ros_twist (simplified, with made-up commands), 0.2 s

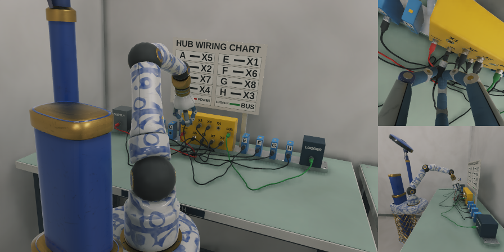R 602 259 142, 35 5 -94, 15 -99 0, 7, tips 0 -16 146, 6 8 143, -6 7 144. Base. Camera -485 -437 545, 81 51 -31, 55 -83 6

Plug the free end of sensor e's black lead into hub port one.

twist: {linear: {x: 0.036, y: 0.026, z: -0.068}, angular: {x: 0.06, y: 0.00, z: -0.19}}
gripper: {position: 0.000}
thumb: {thumb_x: 0.000, thumb_y: 0.000, thumb_z: 0.000}
index: {index_x: 0.000, index_y: 0.000, index_z: 0.000}
middle: {middle_x: 0.000, middle_y: 0.000, middle_z: 0.000}
cmd_vel: {linear: {x: 0.000, y: 0.000}, angular: {z: 0.00}}
